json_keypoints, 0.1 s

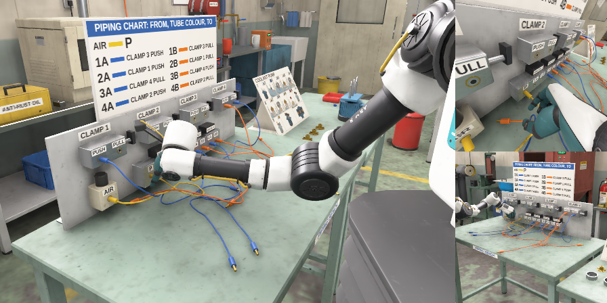R 529 -542 78, 46 -5 -88, -11 -99 -1, 10, tips 15 29 124, 15 64 125, 6 44 74, -10 40 66, -21 39 60. Base. Camera 329 335 528, 0 -92 -38, -100 0 1
{"arm": {"points": [473.9, -535.9, 183.8, 531.2, -526.7, 77.7, 527.8, -556.5, 77.5], "thumb": [14.9, 29.3, 124.0], "index": [15.0, 64.5, 125.3], "middle": [6.2, 44.1, 74.2], "ring": [-10.1, 40.3, 66.1], "little": [-21.0, 38.9, 59.8]}, "base": [0.0, 0.0, 0.000]}

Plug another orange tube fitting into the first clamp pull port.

{"arm": {"points": [482.6, -533.4, 169.5, 540.3, -524.2, 63.6, 536.8, -554.2, 63.4], "thumb": [14.8, 29.2, 124.0], "index": [14.7, 65.0, 125.3], "middle": [6.1, 44.0, 73.3], "ring": [-10.2, 40.3, 66.2], "little": [-20.6, 39.0, 59.2]}}
